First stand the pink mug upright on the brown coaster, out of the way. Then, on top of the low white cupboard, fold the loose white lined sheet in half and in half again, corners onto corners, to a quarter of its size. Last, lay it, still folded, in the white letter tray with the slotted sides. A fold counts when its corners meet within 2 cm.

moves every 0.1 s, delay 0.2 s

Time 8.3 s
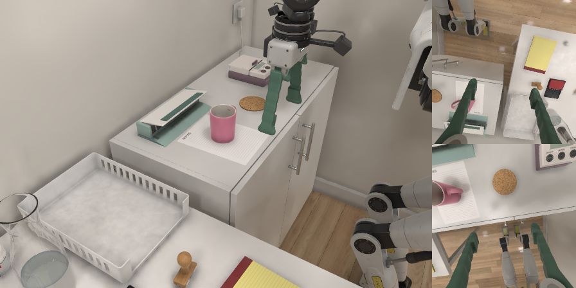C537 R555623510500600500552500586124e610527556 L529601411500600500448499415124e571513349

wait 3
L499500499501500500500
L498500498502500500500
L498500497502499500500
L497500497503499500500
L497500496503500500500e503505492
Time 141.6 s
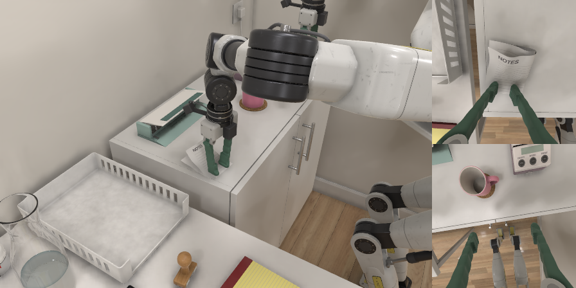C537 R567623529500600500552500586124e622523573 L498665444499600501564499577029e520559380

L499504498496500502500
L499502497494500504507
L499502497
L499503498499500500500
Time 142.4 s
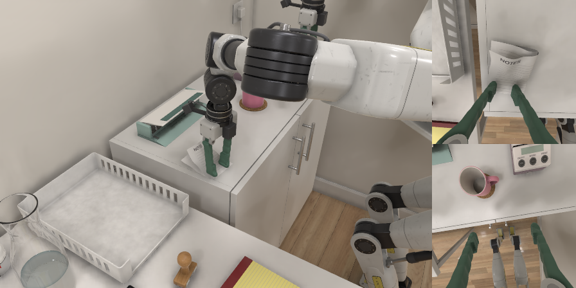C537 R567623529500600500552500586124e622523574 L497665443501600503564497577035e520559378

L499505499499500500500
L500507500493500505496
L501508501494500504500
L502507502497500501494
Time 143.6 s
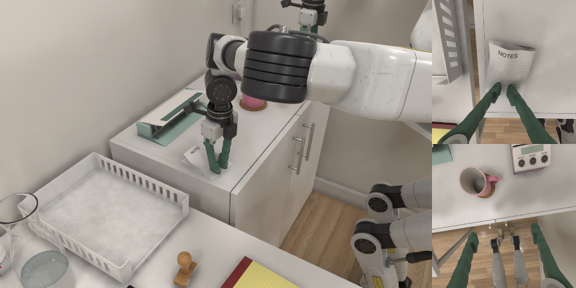C537 R567623529500600500552500586124e622523573 L498665444499600500564500577013e519559381

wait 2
L500504498497500502508
L499503497495500503513
L498502496495500502500
L497501496499500500500
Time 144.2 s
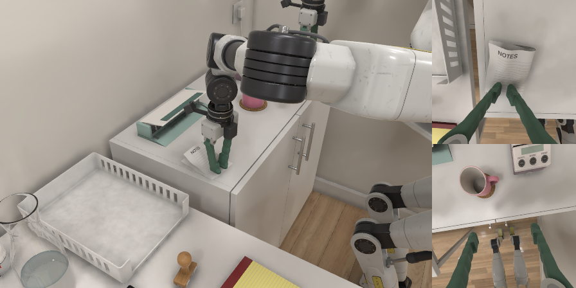C537 R567623529500600500552500586124e622523573 L498665444497600498564503577013e519559383

L499503498504500496500e502501490
L500503499508500493505
L501502500507500494500
L502503501504500496503
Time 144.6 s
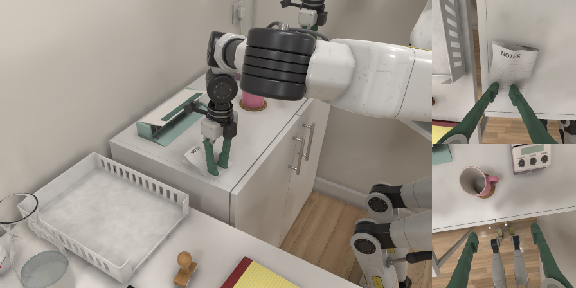C537 R566623529500600500552500586124e622523573 L497665443499600499564502577025e519558381

L501504501501500498500
L501505501498500501500
L501507501496500503497
L501507501496500503500
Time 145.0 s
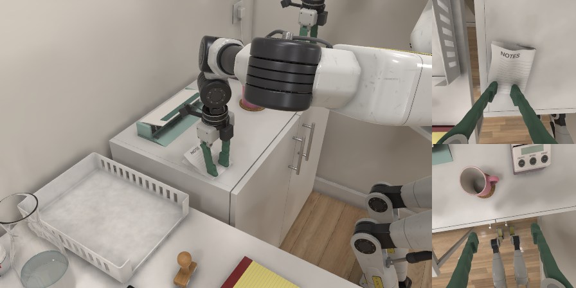C537 R567623529500600500552500586124e622523573 L497664443504600506564493577031e520560377

L502507501497500501496
L502507501499500500494
hold
L501507500499500499496
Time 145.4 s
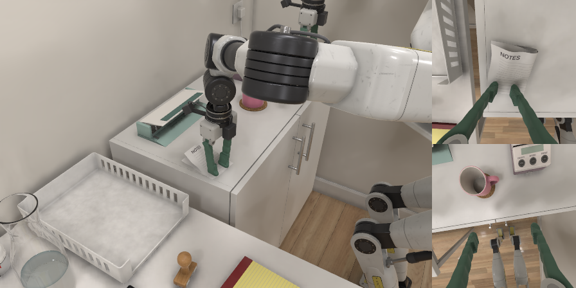C537 R567623529500600500552500586124e622523573 L498665444500600501564499577026e520559380

L502507501499500499500
L502507501499500500496
hold
L502507500
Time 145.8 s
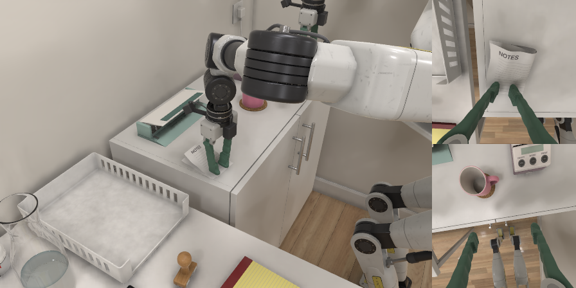C537 R567623529500600500552500586124e622523573 L498665444500600501564499577023e519559381

L501507500499500499497
L501507500499500499490
L501507500499500500505
L501506499499500500507
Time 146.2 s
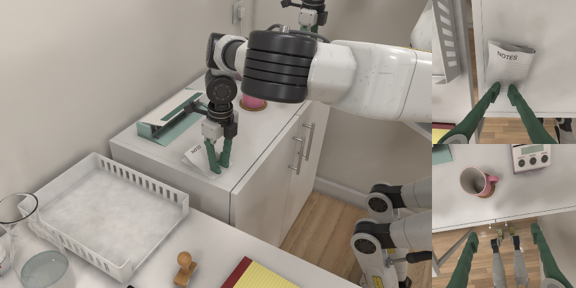C537 R567623529500600500552500586124e622523573 L498665445500600501564499577016e519559381

hold
L501506500
hold
hold
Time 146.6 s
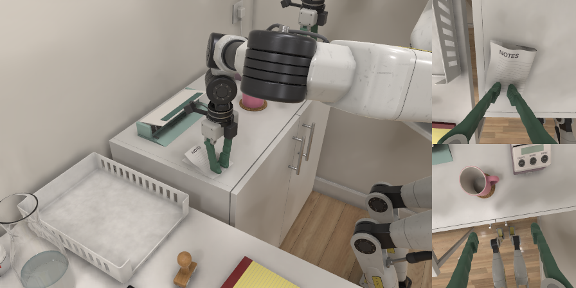C537 R567623529500600500552500586124e622523573 L498665444500600501564500577016e519559381

L501500500497500502504
L501494501495500504509
L502487503494500504500
L505482505495500504504
L506480506495500504500e502483518
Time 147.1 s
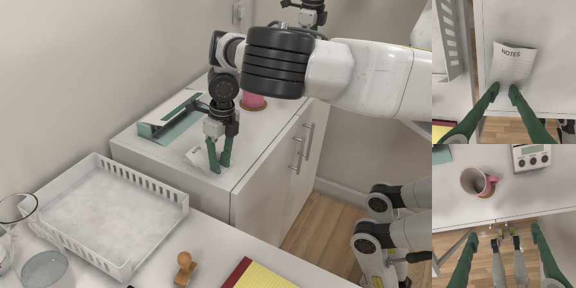C537 R566623529500600500552500586124e622523573 L498664444497600497563504577024e519558383

L505479506495500504500e503481520
L503480508494500505500
L502480510493500506500
L501481513491500507500e506477539
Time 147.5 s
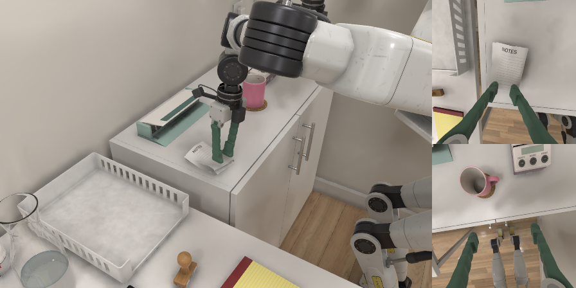C537 R566623529500600500552500586124e622523573 L501656447491599490563513577028e520551390

L500482514491500507500e510473543
L499488509494500504500e508482529
hold
hold
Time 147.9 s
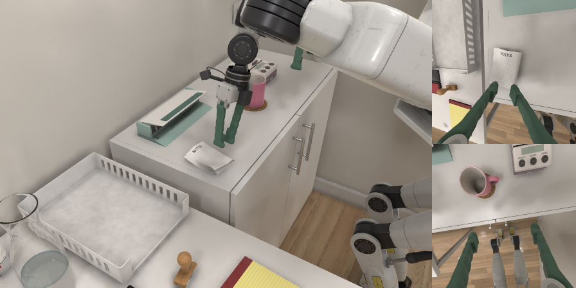C537 R566623529500600500552500586124e622523573 L501648452481596479561528574028e522541405

hold
hold
L501500501
hold
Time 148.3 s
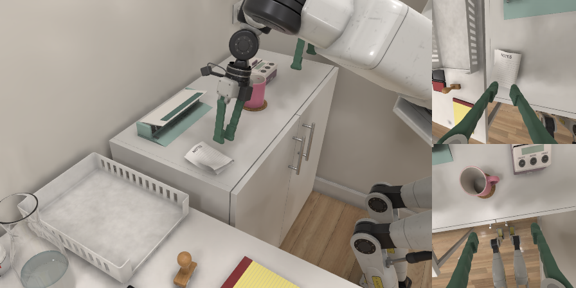C537 R566623529500600500552500586124e622523573 L501647452481595477561530574028e523540408

hold
hold
hold
L503506504494498505504e504497529
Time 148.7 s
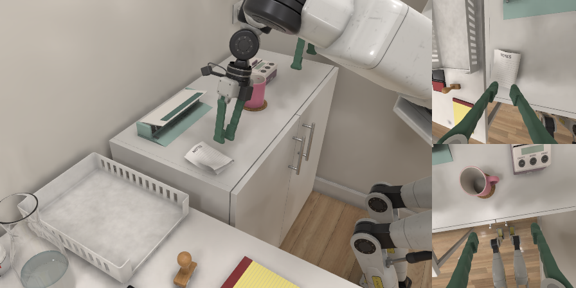C537 R566623529500600500552500586124e622523573 L501647453481595477561530573028e523540408

L504511508489497510506e510494556
L504512510487497510500e514495562
R500500501 L503512507489497508500e515499555
L501514502493498506500e509505537
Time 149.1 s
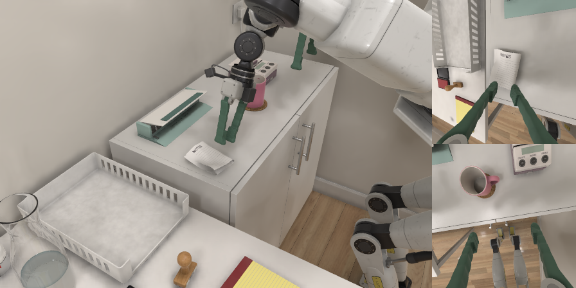C537 R566623529500600500552500586124e622523573 L502649454475592469557540572034e525539420

L500515500497500503500e502510519
L499514499498500502500e499511511
L500513500498500502497e500510512
L500511500497501503500
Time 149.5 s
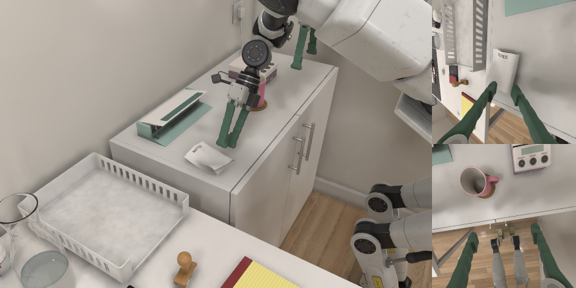C537 R566623529500600500552500586124e622523573 L502655456468585457551553568034e528541436

L500509500497501503492
L500508500499500501500
L500506501502500498493
L501505501505500496500
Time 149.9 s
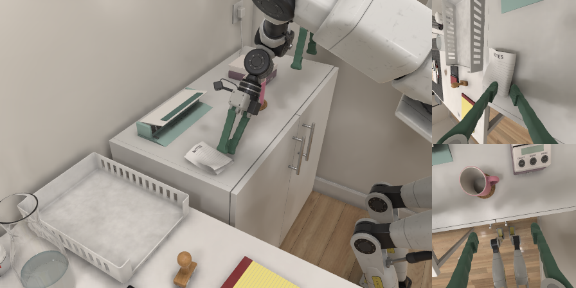C537 R566623529500600500552500586124e622523573 L502660456465582454549558565027e529545442

L502504501507500495492
L502504501507500495500
L501504502506500495495
L501503502
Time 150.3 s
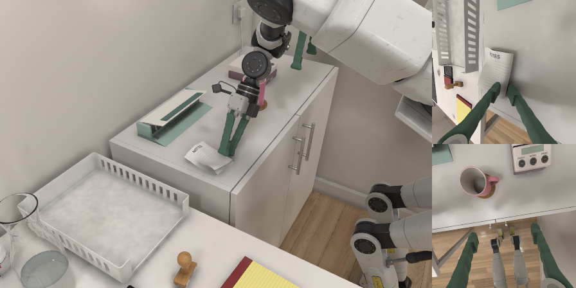C537 R566623529500600500552500586124e622523573 L503662456469586459551551569013e526545437

L501502502501500499493
L502502502
L502502502499500501500
L501502501498500502500
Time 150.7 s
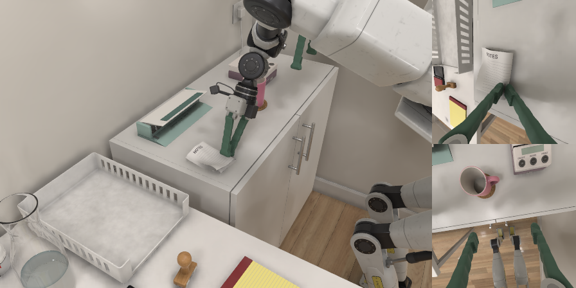C537 R566623529500600500552500586124e622523573 L503664457473589464553545571000e525545433

L500501501499500501500
hold
L500500500
hold
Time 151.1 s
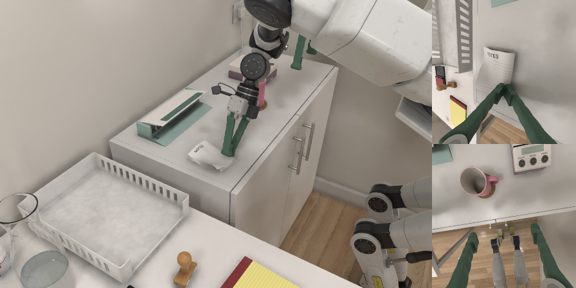C537 R566623529500600500552500586124e622523573 L504664458471588462553547571000e525546435

hold
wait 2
L499500499
hold
hold
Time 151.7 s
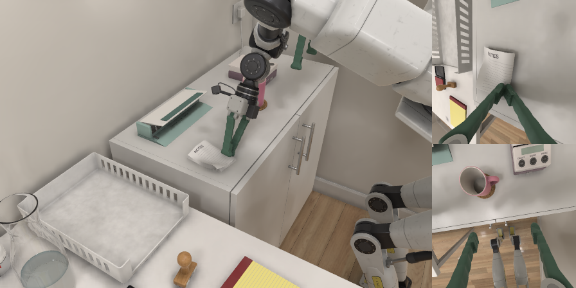C537 R566623529500600500552500586124e622523573 L504664458472588463553547571000e525546435

hold
L500497499498500501500
L500493499497500502513
L499492499499500501500
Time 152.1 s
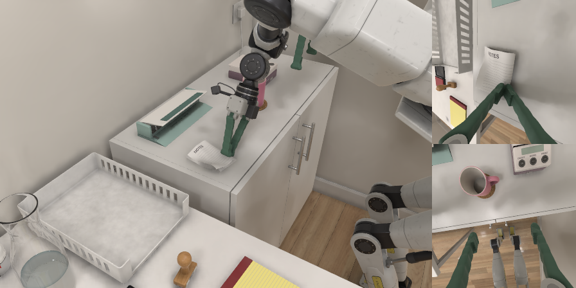C537 R566623529500600500552500586124e622523573 L503664457471588462553547571000e525546435

L498492498502500499525
L498493497503500497500
L498494496504500497518
L498494497504500497500
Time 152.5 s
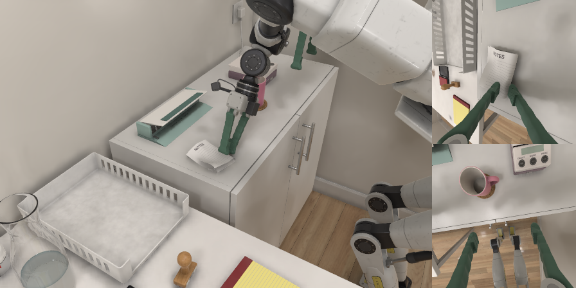C537 R566623529500600500552500586124e622523573 L503660457471588462553547571024e526544434

L497494498504500497500
L498496498503500498500
hold
hold
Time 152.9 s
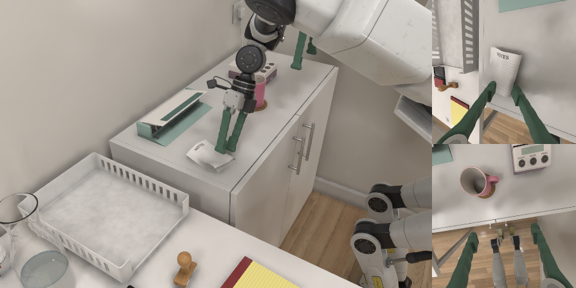C537 R566623529500600500552500586124e622523573 L502658455475591468554541573038e525541426

hold
L500504502502502498500
L500508504504503496500
L500509504505502496500
